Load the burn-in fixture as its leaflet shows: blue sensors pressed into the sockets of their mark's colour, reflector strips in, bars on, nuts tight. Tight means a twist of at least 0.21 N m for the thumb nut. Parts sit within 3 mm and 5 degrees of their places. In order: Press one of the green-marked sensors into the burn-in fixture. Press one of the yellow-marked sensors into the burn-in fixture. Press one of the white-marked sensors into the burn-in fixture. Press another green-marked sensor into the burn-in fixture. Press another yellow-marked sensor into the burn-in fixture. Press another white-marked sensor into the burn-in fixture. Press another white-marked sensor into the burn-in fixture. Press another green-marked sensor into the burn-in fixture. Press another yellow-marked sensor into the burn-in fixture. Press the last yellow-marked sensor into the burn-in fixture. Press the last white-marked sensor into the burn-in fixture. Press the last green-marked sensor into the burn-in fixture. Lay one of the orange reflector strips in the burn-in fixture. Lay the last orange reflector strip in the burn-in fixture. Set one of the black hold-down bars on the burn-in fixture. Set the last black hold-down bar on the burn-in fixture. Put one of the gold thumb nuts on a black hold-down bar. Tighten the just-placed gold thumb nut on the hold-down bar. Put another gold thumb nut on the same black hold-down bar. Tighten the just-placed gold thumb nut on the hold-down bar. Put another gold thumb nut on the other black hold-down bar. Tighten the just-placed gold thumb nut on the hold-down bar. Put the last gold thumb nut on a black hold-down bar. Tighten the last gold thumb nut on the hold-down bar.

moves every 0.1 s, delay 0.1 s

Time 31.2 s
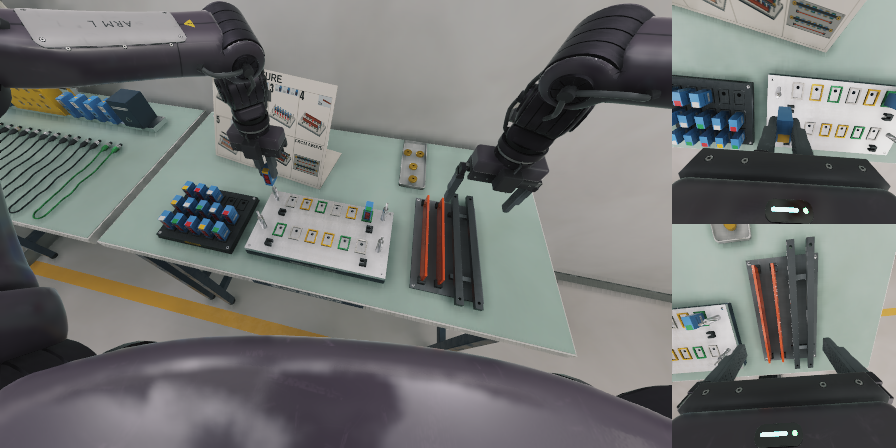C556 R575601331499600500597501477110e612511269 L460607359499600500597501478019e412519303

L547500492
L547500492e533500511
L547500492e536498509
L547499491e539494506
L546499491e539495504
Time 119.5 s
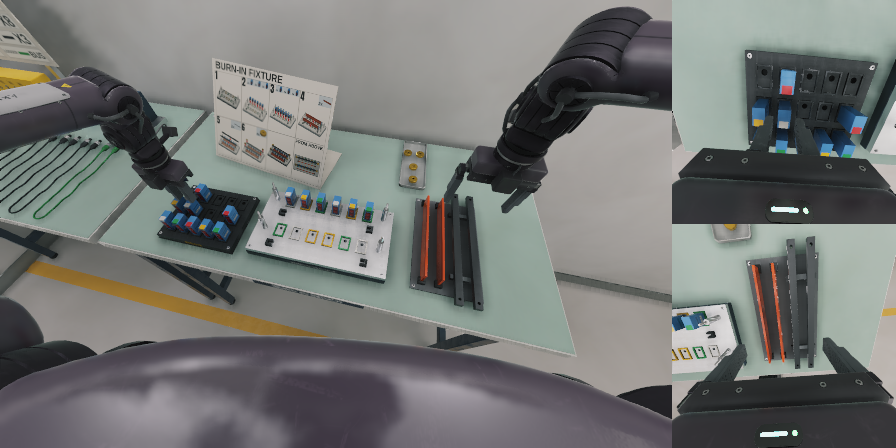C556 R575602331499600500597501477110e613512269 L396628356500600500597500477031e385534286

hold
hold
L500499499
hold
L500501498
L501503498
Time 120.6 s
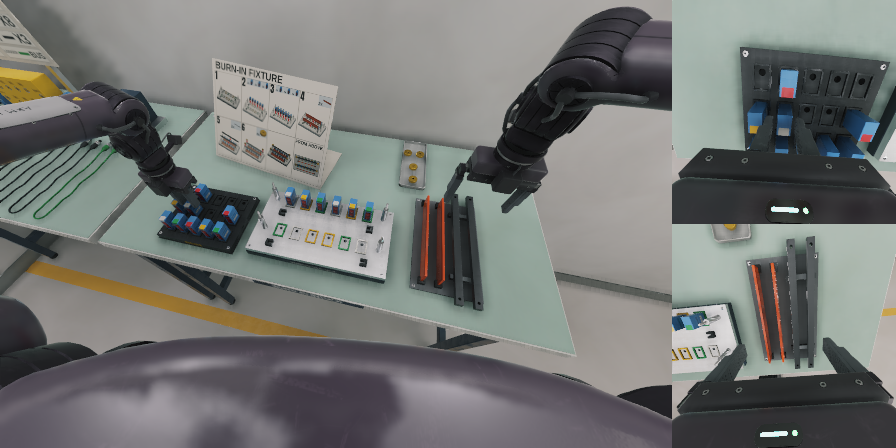C556 R575602331499600500597501477110e613512269 L396634356500600500597500477031e385536286

L500508498e503509505
L501505499
L501502499
L501499500501500500469
hold
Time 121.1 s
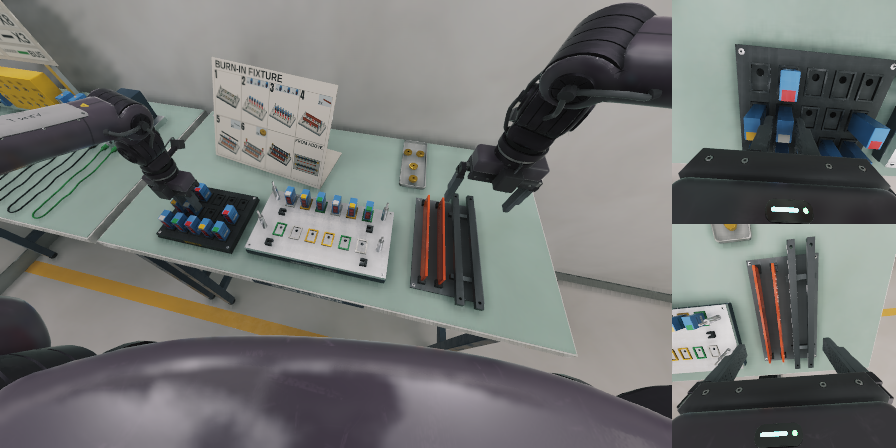C556 R575601331499600500597501477110e613511269 L395637356500600500597499477031e385539287

hold
hold
hold
hold
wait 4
L502499498
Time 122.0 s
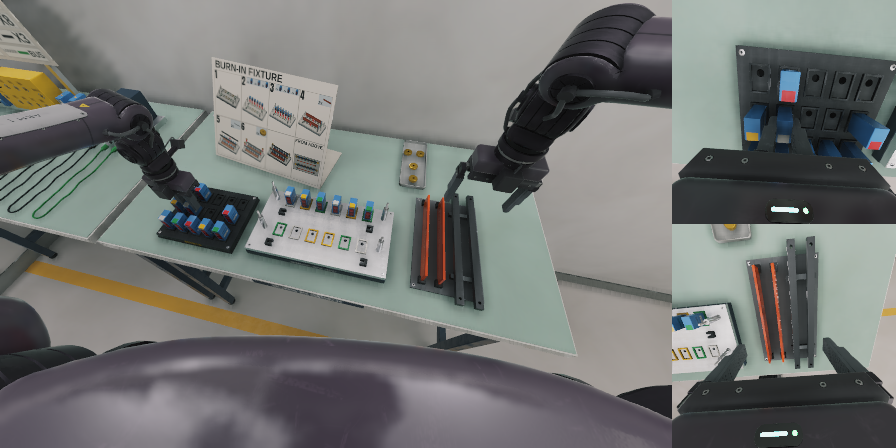C556 R575601331499600500597501477110e613511269 L395637356500600500597500477019e385539287

hold
hold
hold
L500495499
L500490499
L501484499
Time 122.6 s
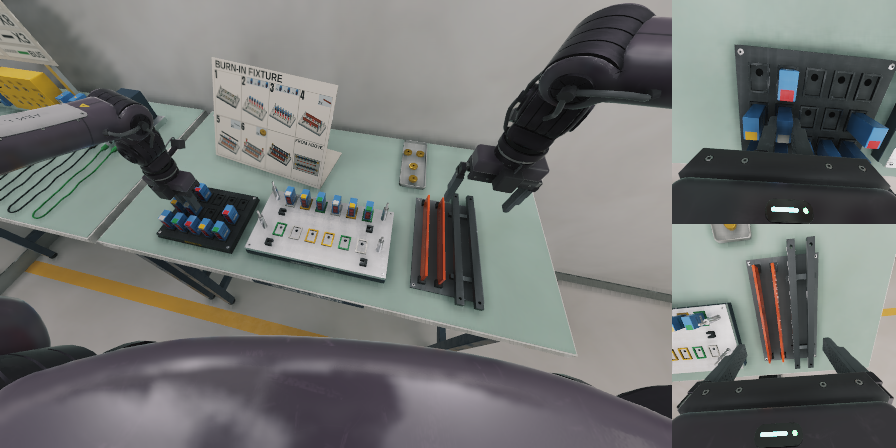C556 R575601331499600500597501477110e613511269 L396636356500600500597500477019e385539287

L501477498
L501470498
L502463498
L505458498
L510457497499500501500e505482502
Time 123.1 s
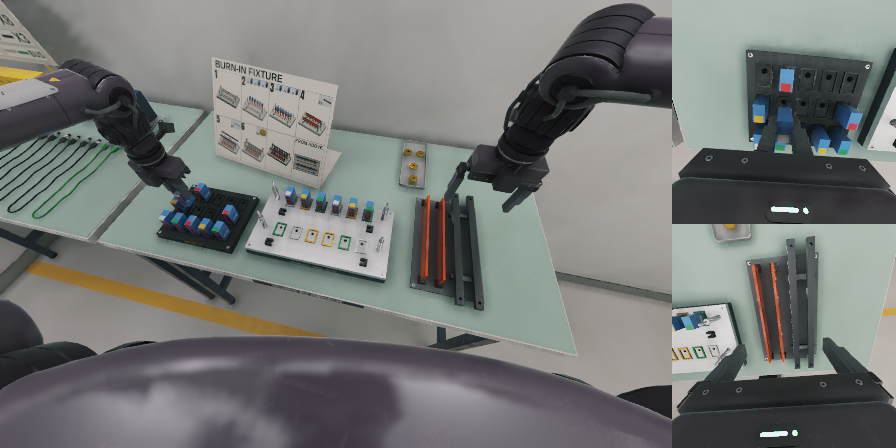C556 R575601331499600500597501477110e613511269 L396620356501600501597500477019e384533284

L524466493e507479503
L539478490e507483503
L546490488e508488505
L548497488e510488508
L548500486e511491510
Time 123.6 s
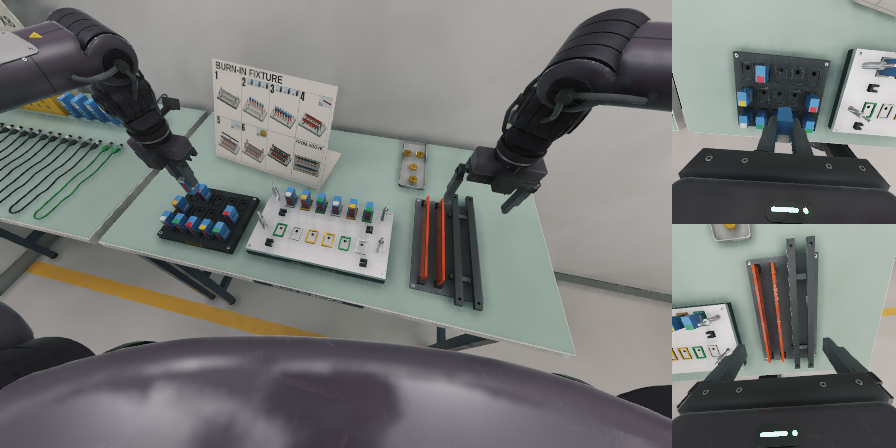C556 R575602331499600500597501477110e613512270 L411608352499600500597501478019e386527284

L549500486e512495511
L548501486e514497514
L548501487e517492515
L548500487e521487516
L549499487e523489517
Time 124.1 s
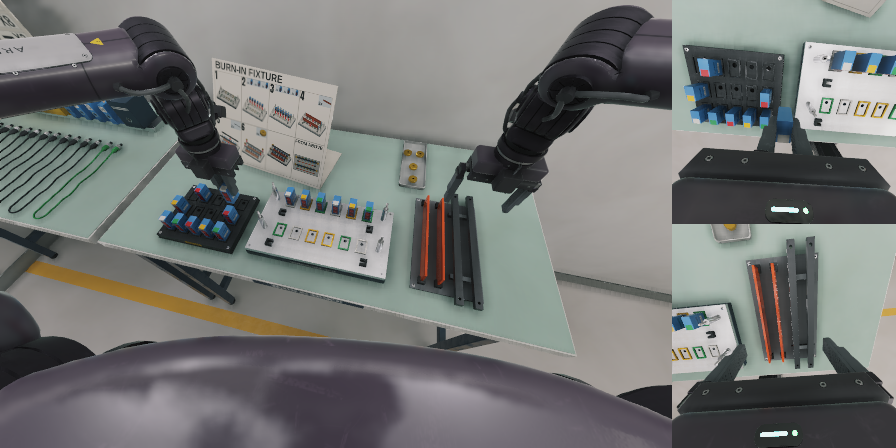C556 R575601331499600500597501477110e613512269 L438609346499600500597501478019e393522290

L549499487e525494518
L548499488e526496519
L547498488e528497519
L547498487e530497518
L547498486e532498516
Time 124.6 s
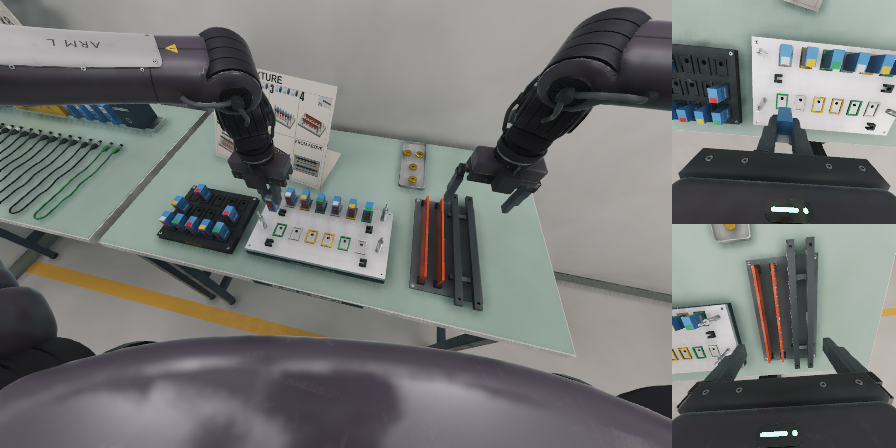C556 R575602331499600500597501477110e612512269 L465609339499600500597501478019e406518299

L547498486e534499515
L547498486e536500515
L547499486e537500513
L546500486e539501511
L546500487e540502509
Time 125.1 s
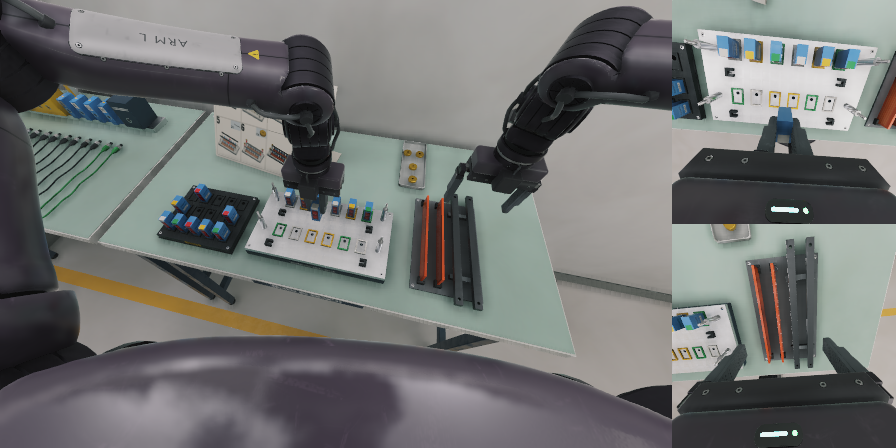C556 R575602331499600500597501477110e612512269 L492608332499600499597501478019e425517308

L544505488e540505508
L539512488e538509507
L529521491e530514506
L518529494
L508531497
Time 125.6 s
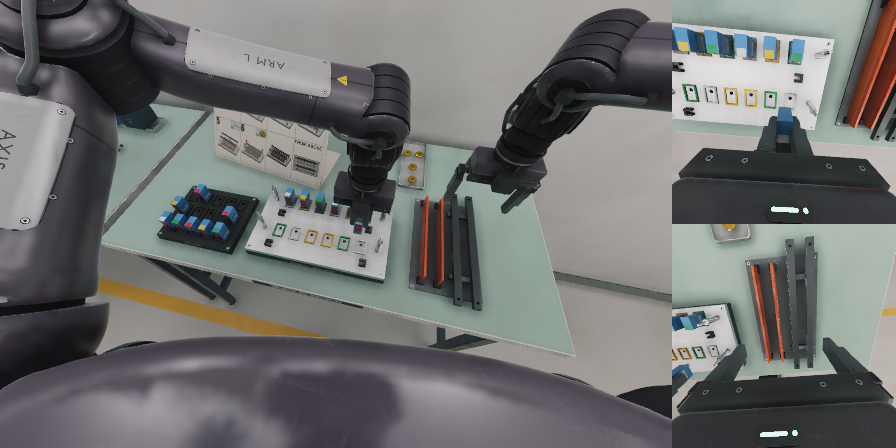C556 R575602331499600500597501477110e612512270 L514614326499600499597501478019e445521312

L501527499
L499521499
L499515498
L499510498
L499506499
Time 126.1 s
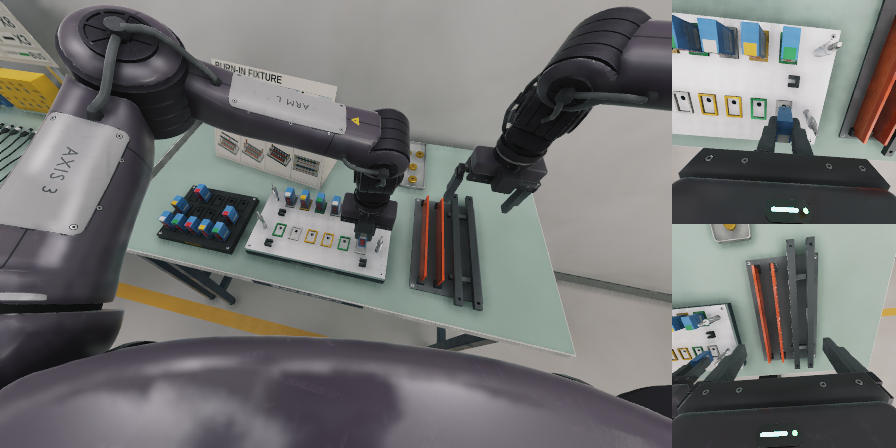C556 R575602331499600500597501477110e612512269 L517628326500600499597500478019e450529314

hold
L499500499
hold
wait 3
L497499499
hold
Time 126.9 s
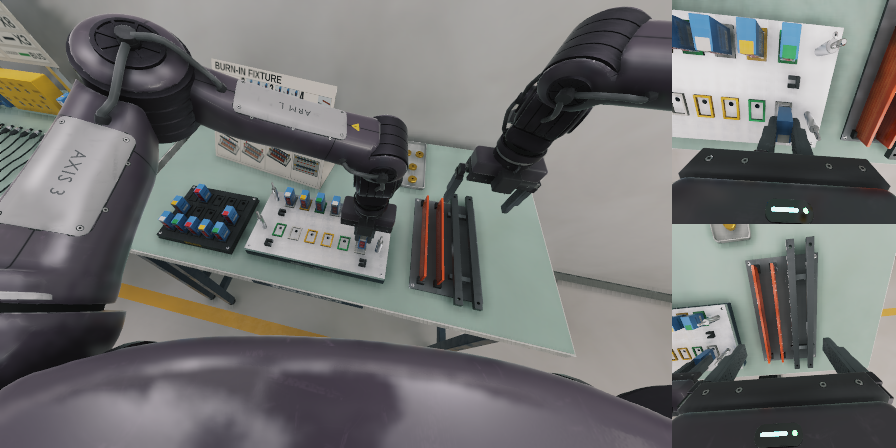C556 R575602331499600500597501477110e612512269 L517630326500600500597500477019e449530314

hold
hold
L499501499
L498502499
L498502498
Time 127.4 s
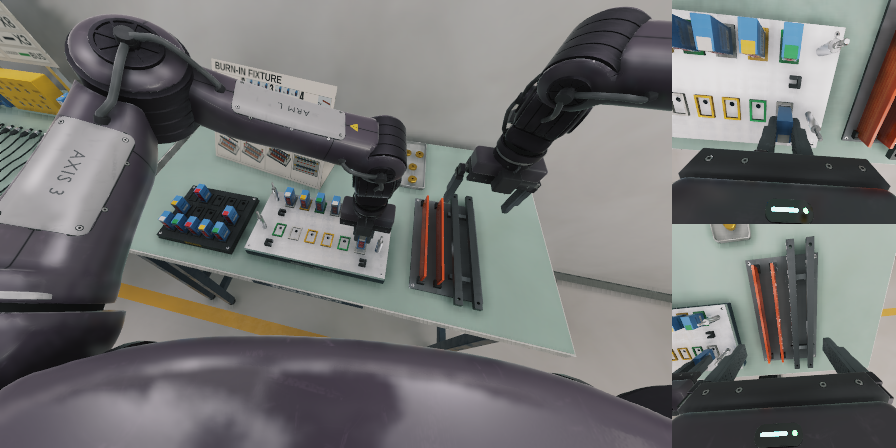C556 R575602331499600500597501477110e612512269 L516630326500600500597500477019e449530314

L498502498
hold
L498501499
hold
hold
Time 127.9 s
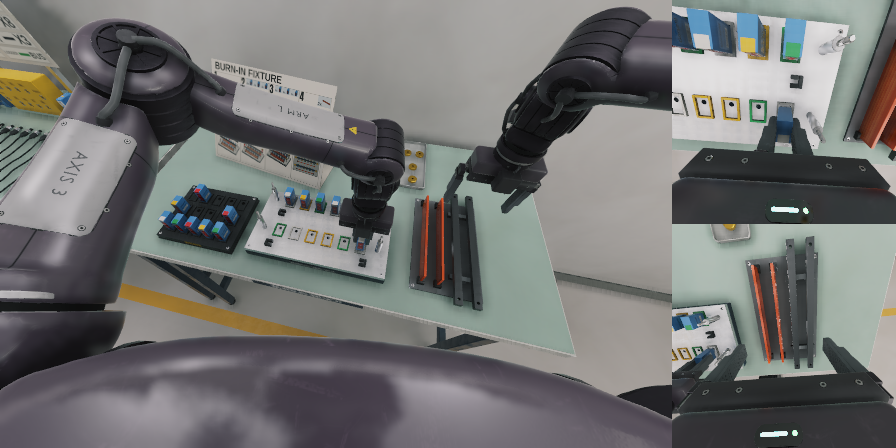C556 R575602331499600500597501477110e612512269 L516631325500600500597500477019e449531315

hold
L499500499
L499501499
L499502499
L499503499
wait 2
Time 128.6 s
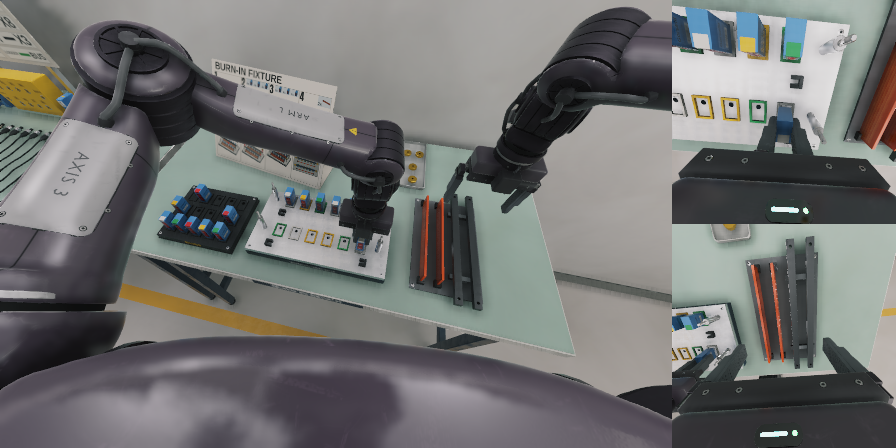C556 R575602331499600500597501477110e612512270 L516632326500600500597500478019e449531315

hold
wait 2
L499502500
hold
L500502498
hold
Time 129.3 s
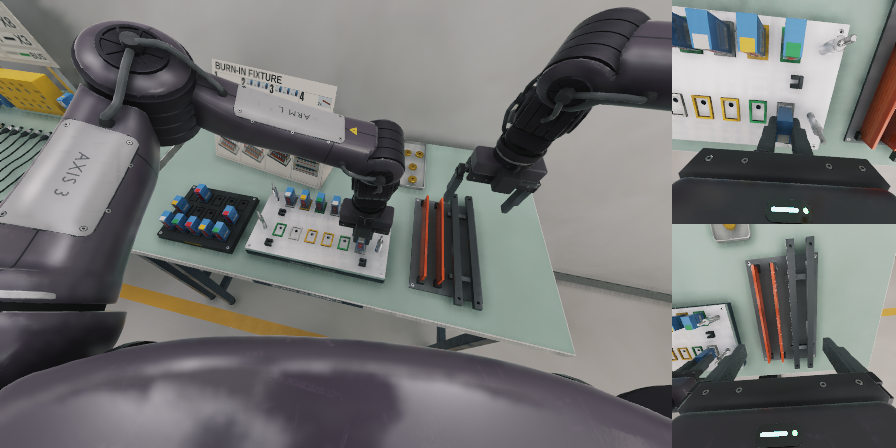C556 R575602332499600500597501477110e612512270 L516632326499600499597500477019e450531315

L499503498
hold
L498502497
hold
L497502498
L497503499
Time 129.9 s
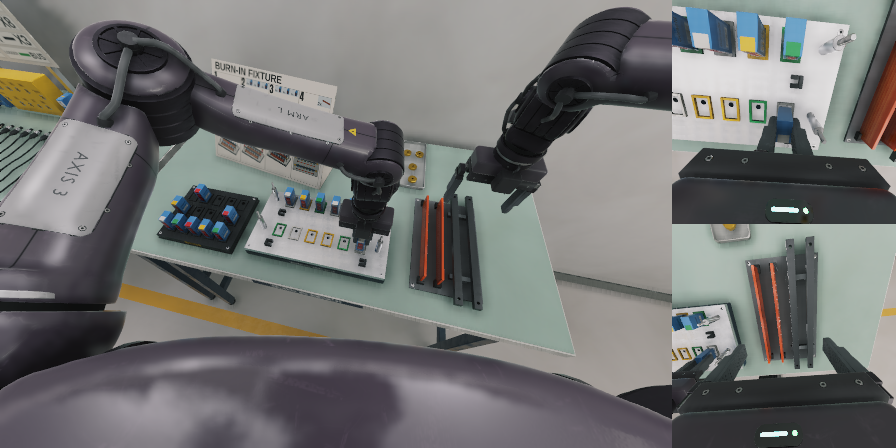C556 R575602331499600500597501477110e612512270 L516632325500600500597500478019e449531315

hold
L497502500
L497503500
L498503501
hold
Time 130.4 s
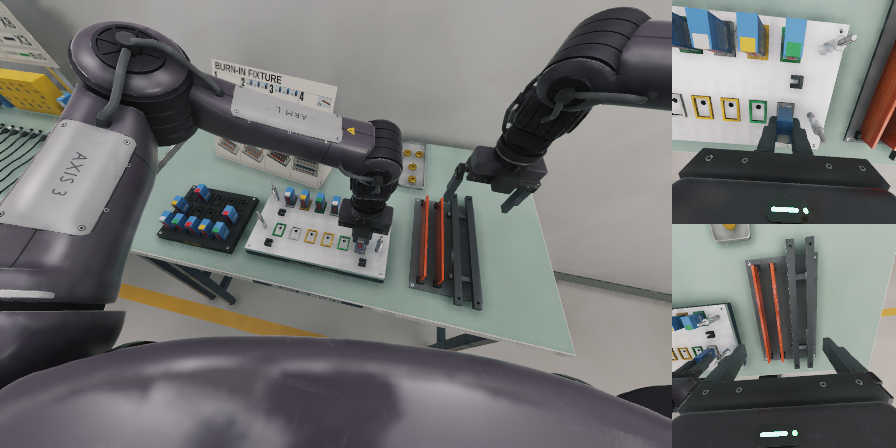C556 R575602332499600500597501477110e612512270 L516632326500600499597500477019e448532315

L499503501
L500503501
L500503500
L501503499
hold
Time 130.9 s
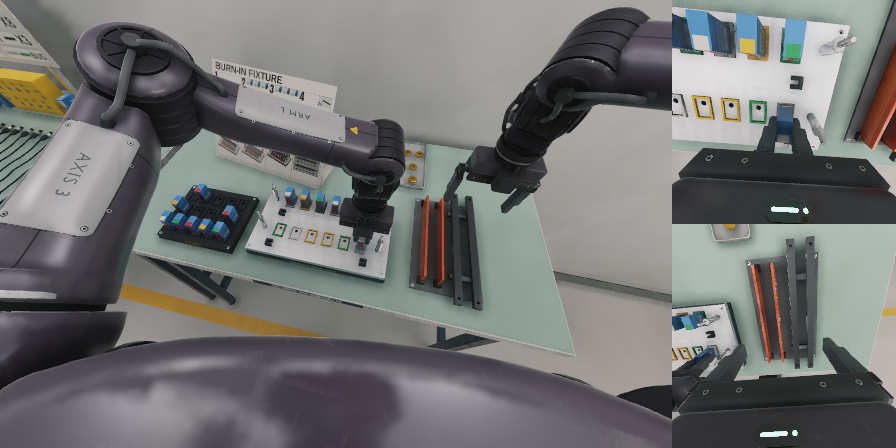C556 R575602332499600500597501477110e612512270 L516632326499600499597500477019e450532315

L501502497
L501502496
hold
L500501498
L499501499
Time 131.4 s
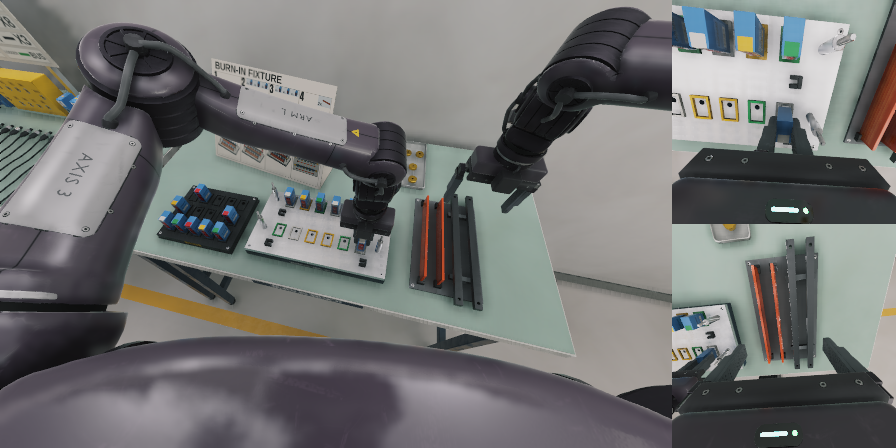C556 R575602331499600500597501477110e612512269 L516632325499600500597501478019e450532315

L499502499
L499503499500500500500
L499503499
L499504499
L499505499500500500500
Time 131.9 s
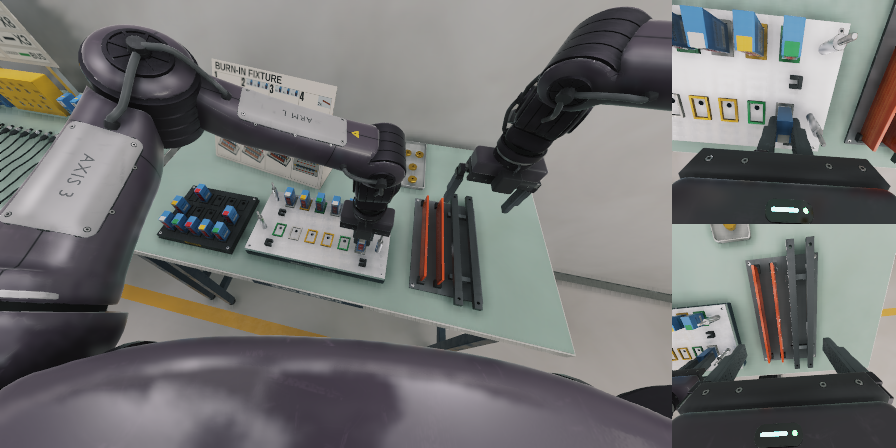C556 R575602331499600500597501477110e612512270 L516633326499600500597501478019e450532315

L499505499
L498506499500500501500
L498507499
L498507499
L498507499
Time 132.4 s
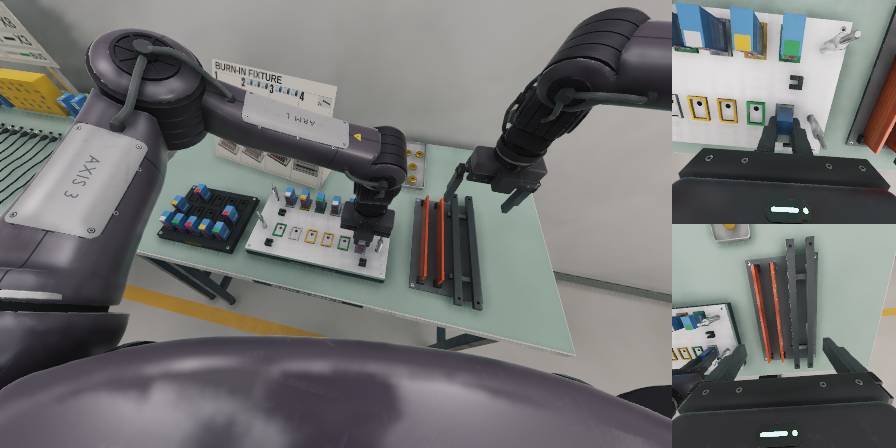C556 R575602332499600500597501477110e612512270 L516634326498600500597502478019e451533315

L498508499
L497509499500500500500
hold
L497510499500500501500
hold
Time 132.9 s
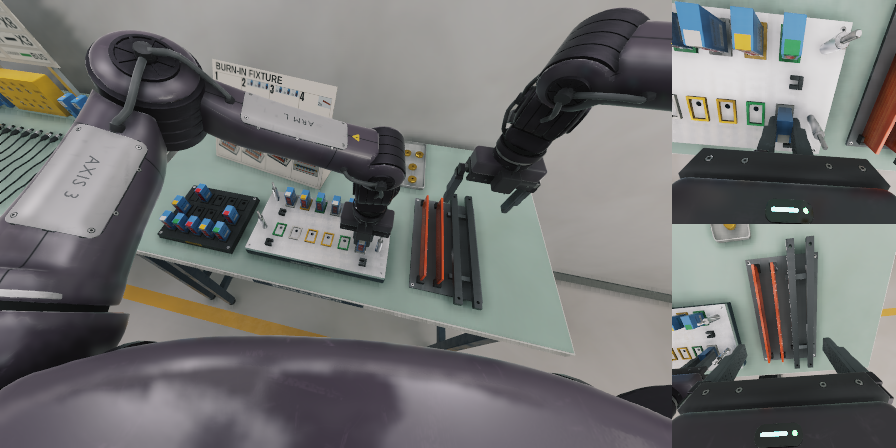C556 R575602332499600500597501477110e612512271 L516634326499600501597501478019e451533316

hold
L499500500500500500500
hold
hold
hold
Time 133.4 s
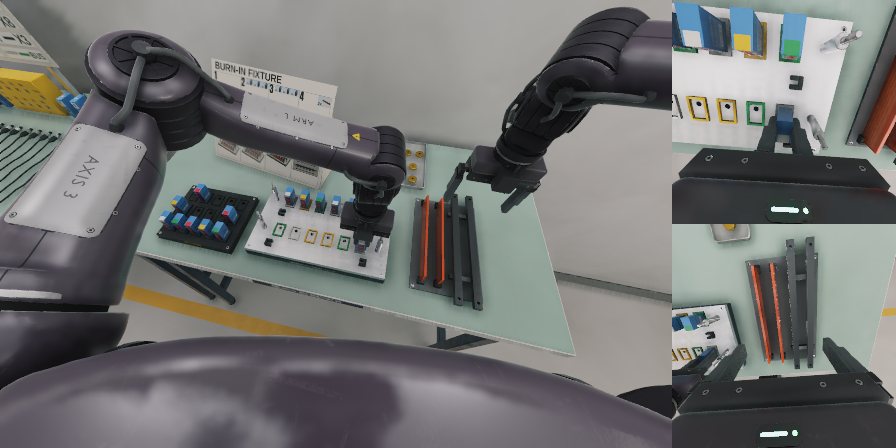C556 R575602332499600500597501477110e612512270 L516634325499600500597501478019e450533315

hold
L499499500
L499497500
hold
hold
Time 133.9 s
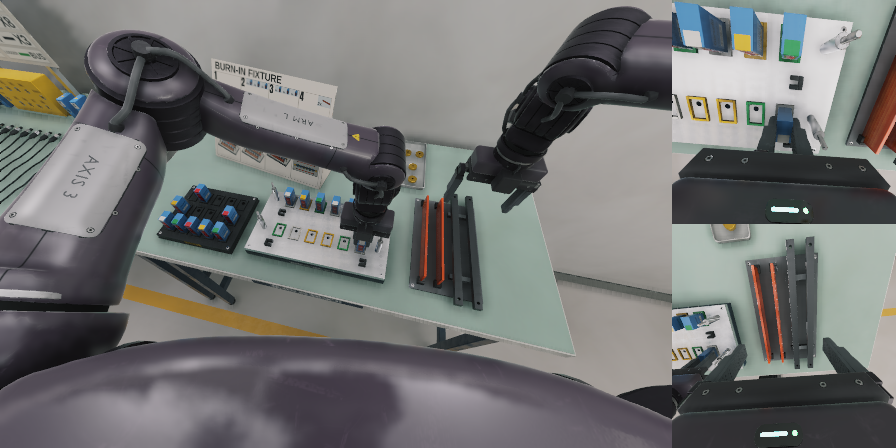C556 R575602331499600500597501477110e612512269 L516634325499600500597501478019e450533315

hold
hold
hold
L499499499500500500500
hold
hold
R499500499
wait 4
L499499499500500500514
L499499499500500500512
hold
hold
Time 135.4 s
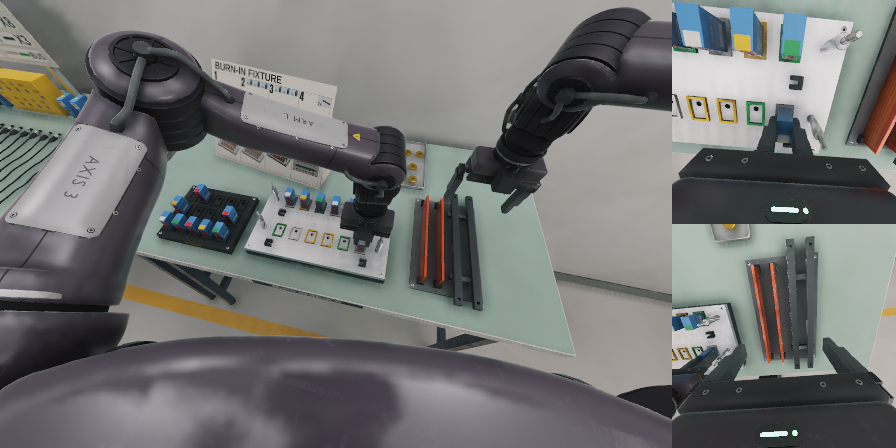C556 R575602331499600500597501477110e612512269 L516634325499600500597501478019e451533315

hold
hold
hold
hold
L499495499
L499489499501500500500
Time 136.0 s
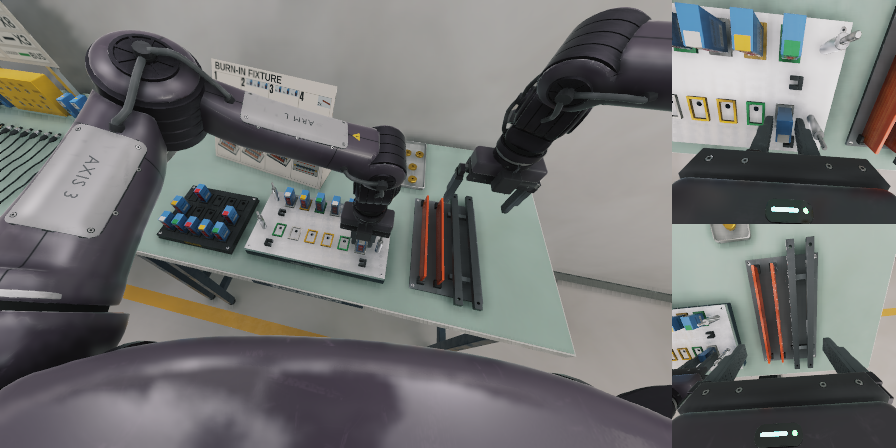C556 R575602331499600500597501477110e612512269 L516634325499600500597501478031e451533315

L499483499
L498478499
L495472499
L490468499
L477470501e476482495
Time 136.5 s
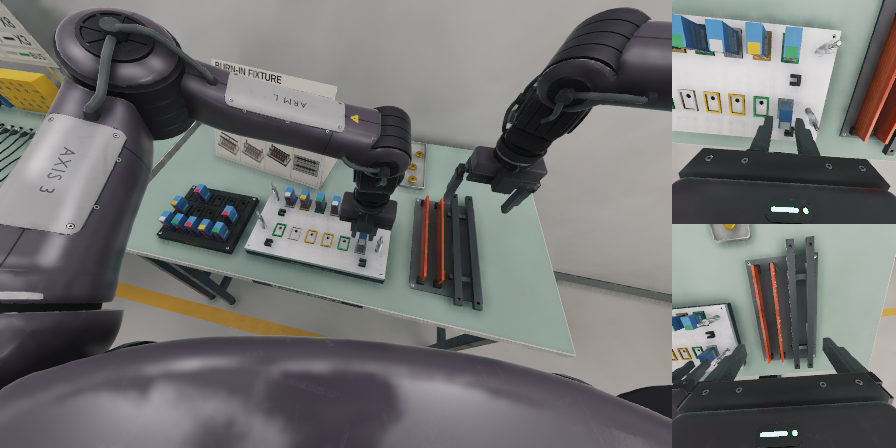C556 R575602331499600500597501477110e612512269 L516624325499600501597502478031e448528314

L464477502500500499500e465484494
L454487504e458491494
L450496505e458498493
L450500505e459500490
L452499504e460500487
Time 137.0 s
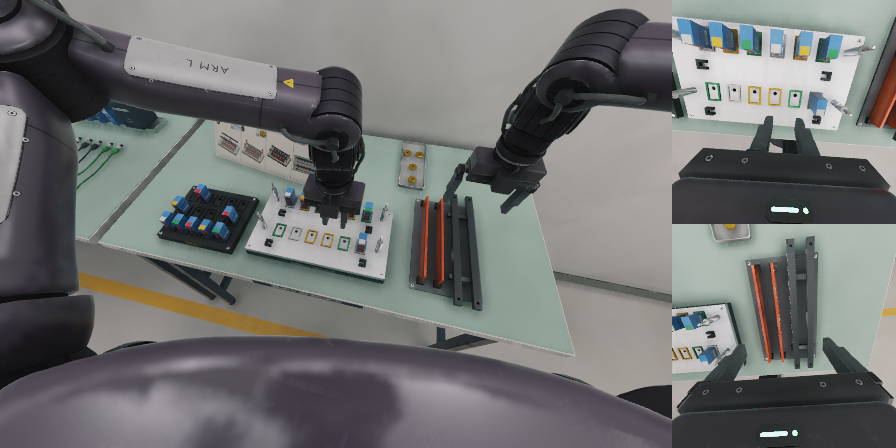C556 R575602331499600500597501477110e612512270 L496614327500600501597501478031e428522310

L452498504e461501485
L451498504e461502483
L450500504e463503481
L450501504e465505479
L451501505e468506478
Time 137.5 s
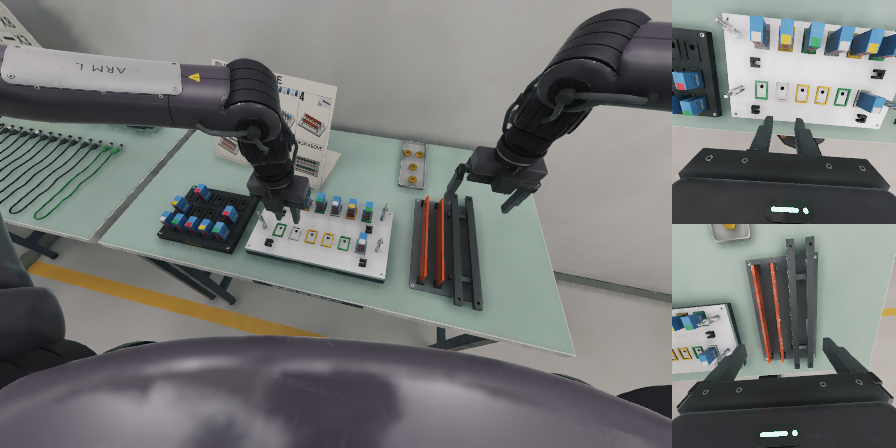C556 R575602331499600500597501477110e612512270 L469614330500600501597500478031e405522301

L452500505500500500500e471506477
L452500504e473507477
L452500504e476508477
L452501505e479508478
L454502506
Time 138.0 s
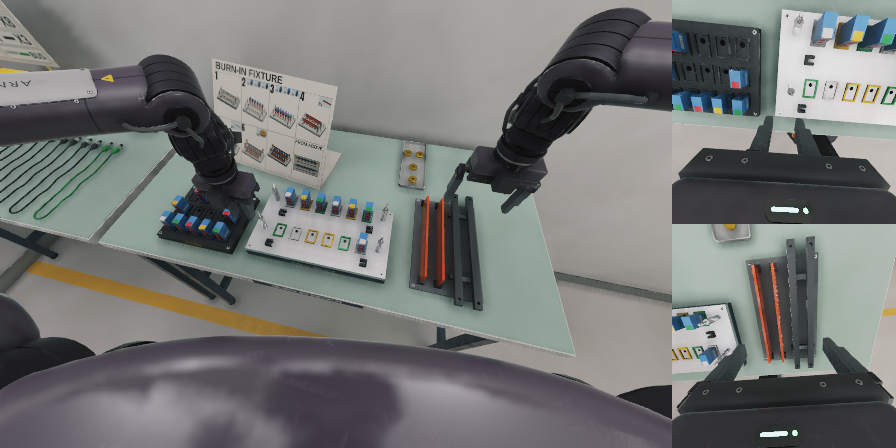C556 R575602331499600500597501477110e613512270 L443614333500600501597500478031e388526286

L461510505500500500500
L469518504
L480522502
L489523500
L495519500
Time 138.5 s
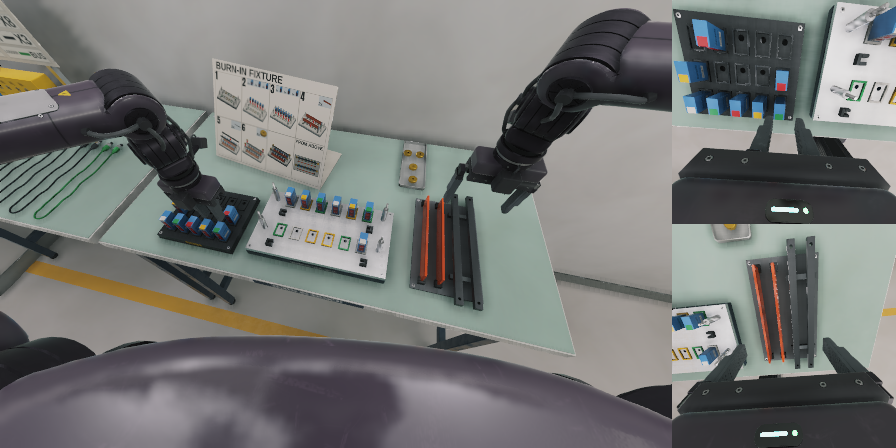C556 R575602332499600500597501477110e613512270 L423621336501600500597499477031e381532278

L499515499
L500510498
L500506498
hold
hold
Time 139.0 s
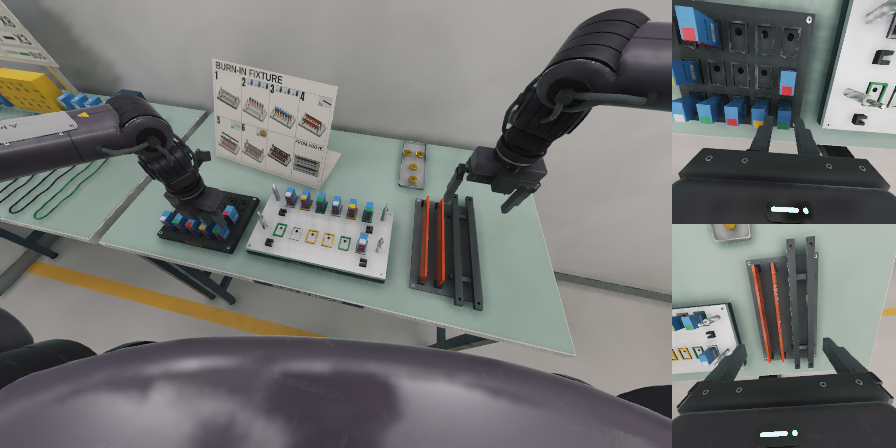C556 R575602331499600500597501477110e613512270 L422629336500600501597500477031e380535279

hold
hold
hold
L502499499
hold
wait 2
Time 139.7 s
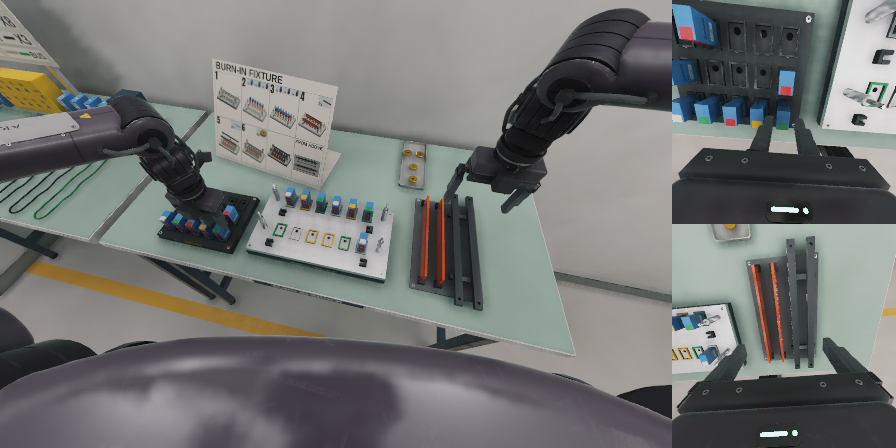C556 R575602331499600500597501477110e613512270 L422629336500600501597500477031e381535279

L500501499
L500503498e504497505
L500506498
L500508499500500500500
L500511499499500500500
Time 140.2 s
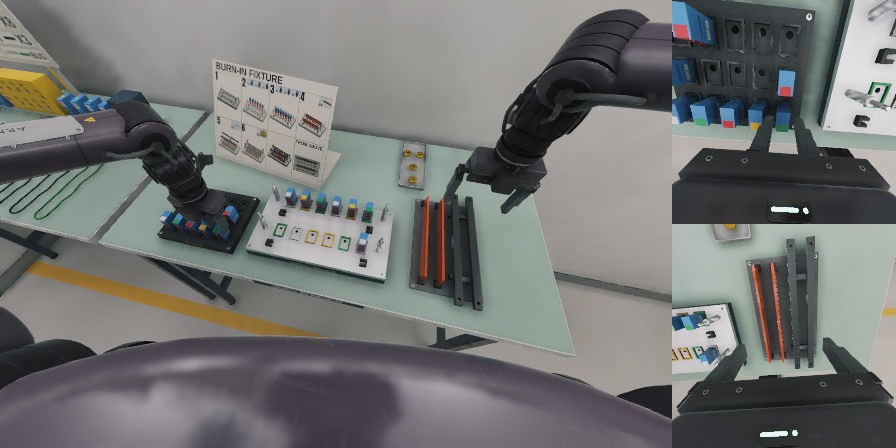C556 R575602331499600500597501477110e613512270 L422632336500600500597500477031e381534280

L500511499
L500509498e501508503
L500507498e500509502
L500504498e501505503
L500501499
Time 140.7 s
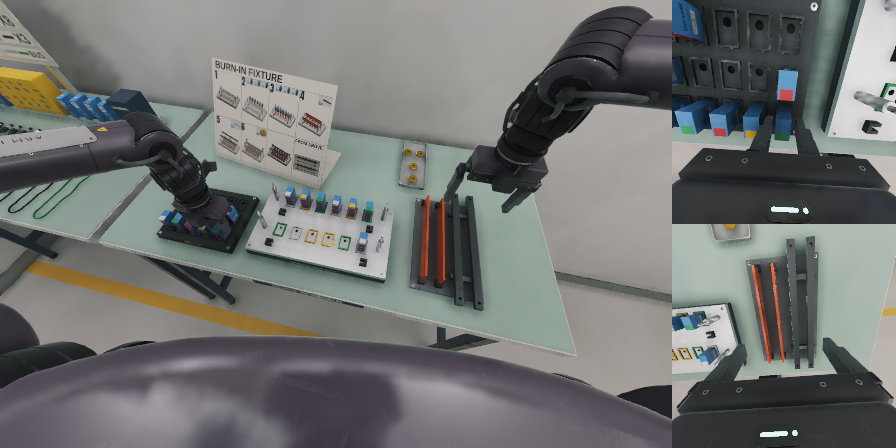C556 R575601331499600500597501477110e613512269 L422637335500600500597500477031e381537281

hold
hold
L500499499500500500469
hold
hold
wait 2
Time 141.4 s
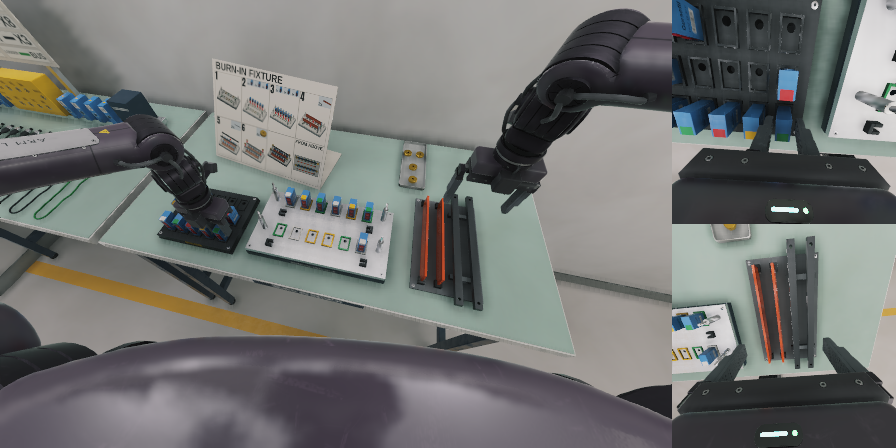C556 R575602331499600500597501477110e613512270 L422638335500600499597499477025e381538281

hold
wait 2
L501496499
L501491500
L501484500
L501479499
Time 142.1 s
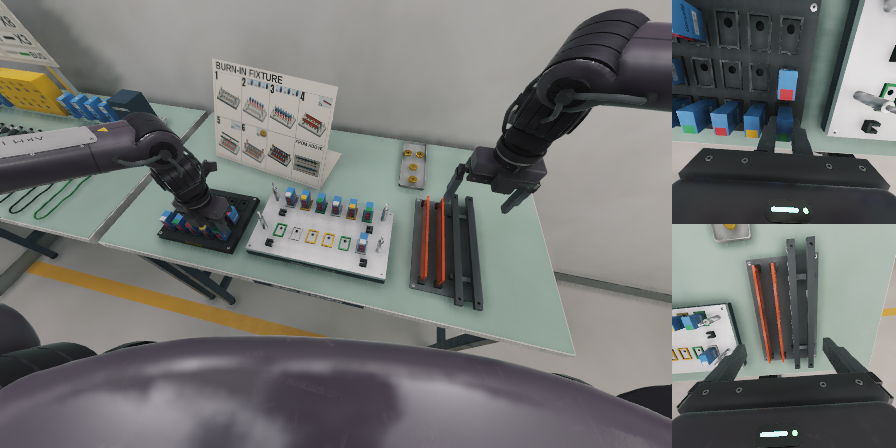C556 R575602331499600500597501477110e613512270 L422636336500600500597500477019e381538281

L500473499
L499466499
L502460499
L508457498e505481501
L521465497e511476508
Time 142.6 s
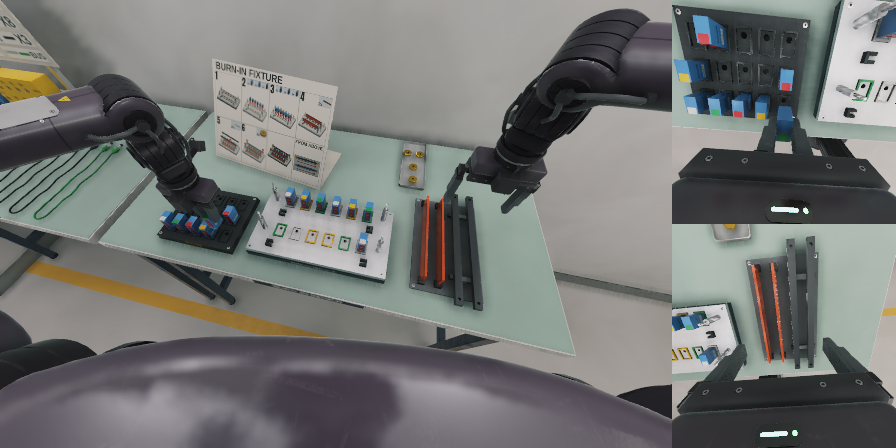C556 R575602331499600500597501477110e613512270 L422619336501600500597499477019e380534278

L533476496e517475514
L541488495e521477519
L545496495e523484523
L546500495e524490525
L546501495e527492525
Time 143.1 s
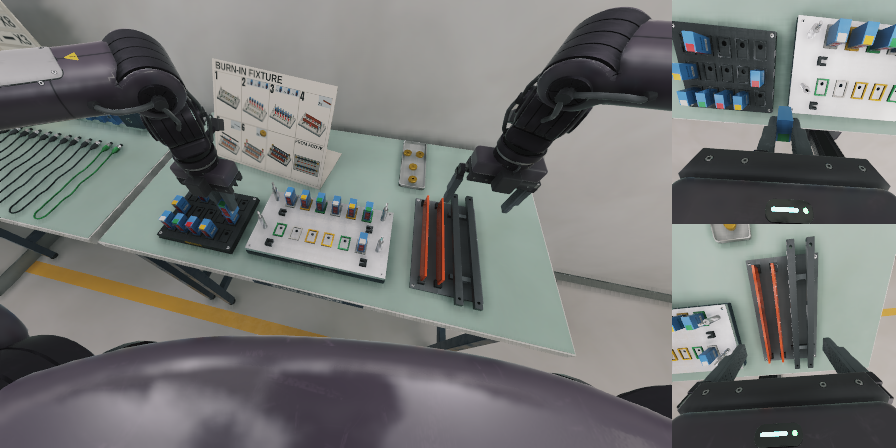C556 R575602332499600500597501477110e612512270 L440608334500600500597500477019e388522285

L547500495
L547499494
L546498494
L545499494e534495521
L545499494e536495520
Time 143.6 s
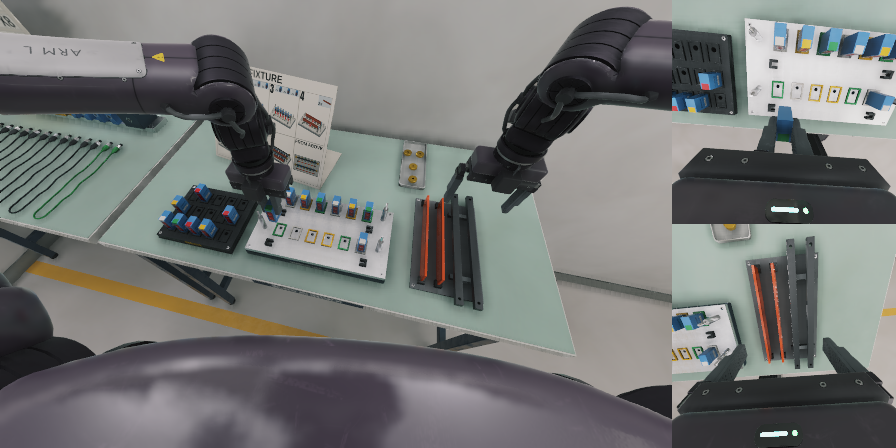C556 R575602331499600500597501477110e612512269 L466608332500600499597500477019e404518298

L545499494e537497518
L545500494
L545501495
L543506496
L539513496
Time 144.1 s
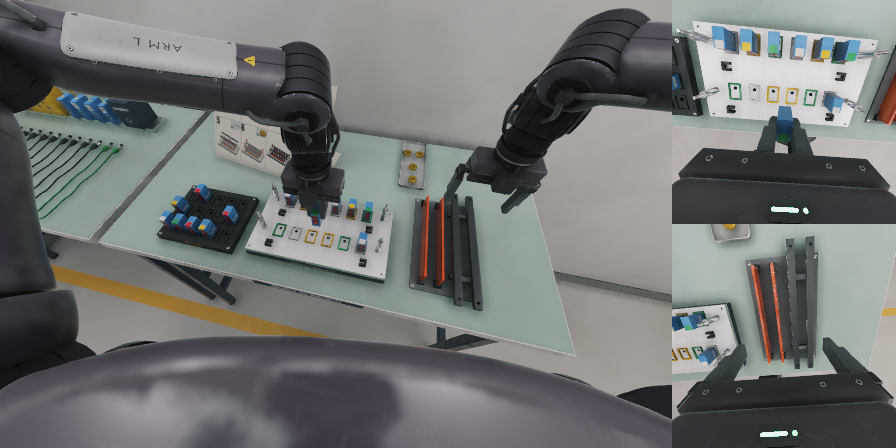C556 R575602331499600500597501477110e612512270 L492609330500600499597500477019e424517307

L527522496e530511509
L515529497
L505529499e509521508
L500526499
L498520499
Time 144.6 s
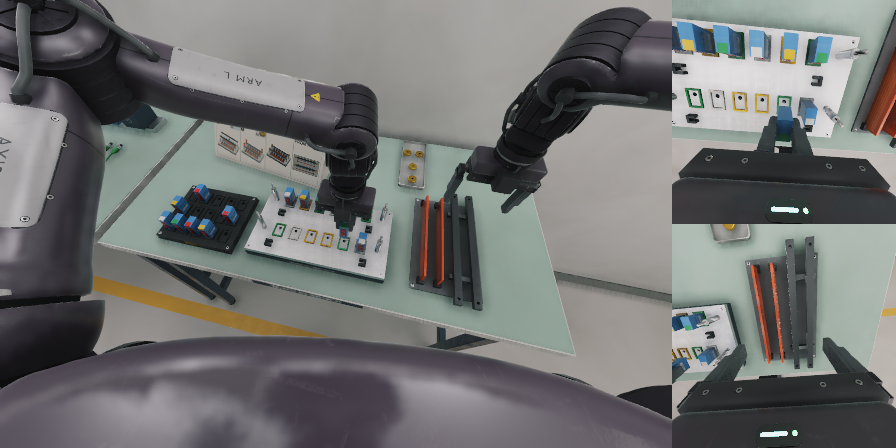C556 R575602331499600500597501477110e612512269 L505623328500600499597500477019e438526313

L498514498
L499509498
L499505498
hold
L498500499
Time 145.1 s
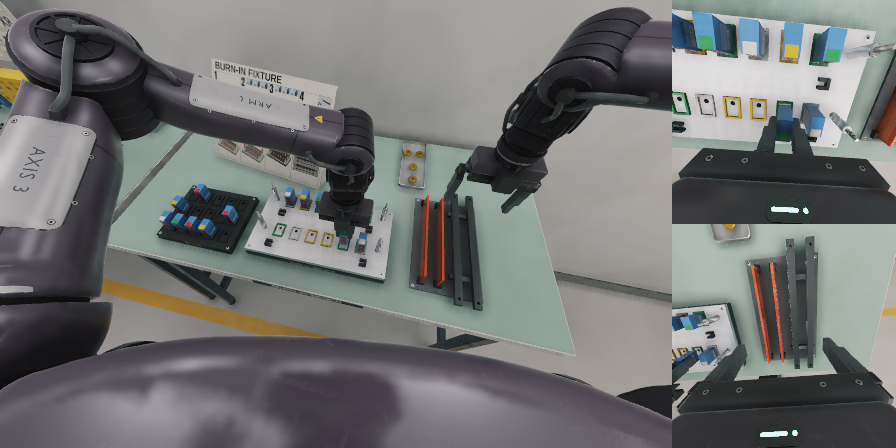C556 R575602331499600500597501477110e612512269 L505629328500600499597500477019e438529314

hold
hold
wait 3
L498499499
hold
hold
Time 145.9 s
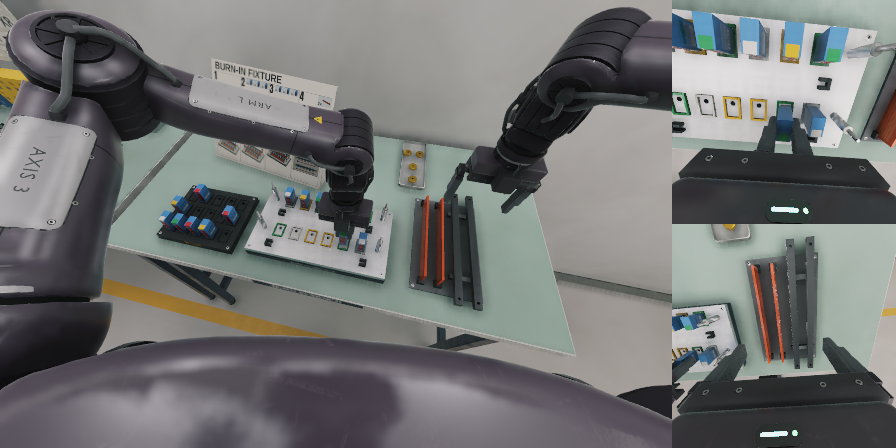C556 R575602331499600500597501477110e612512269 L505629328500600499597500477019e438529314

hold
L499501498
L500502498
hold
L499501499
L499502499
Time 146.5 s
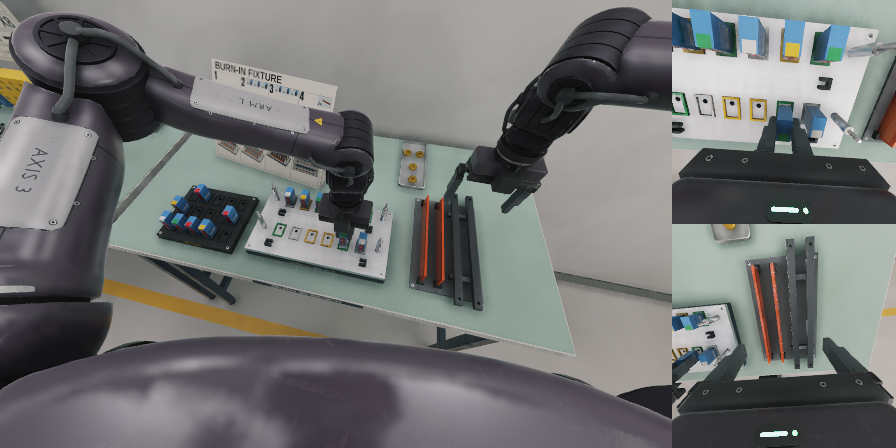C556 R575602331499600500597501477110e612512269 L505630328500600500597500477019e438530314

hold
hold
hold
L499500499
L499502499
L499503499
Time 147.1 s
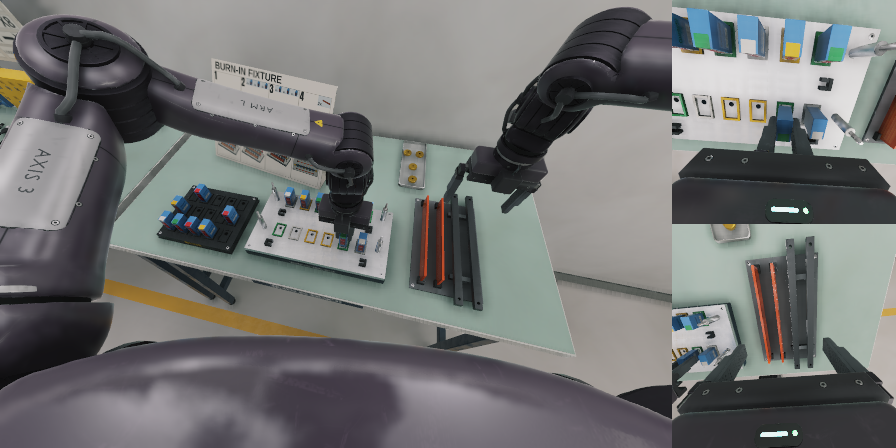C556 R575602331499600500597501477110e612512269 L505631328500600500597500477019e438530314

L499503499
L499503500
hold
hold
L499501500
L499502500
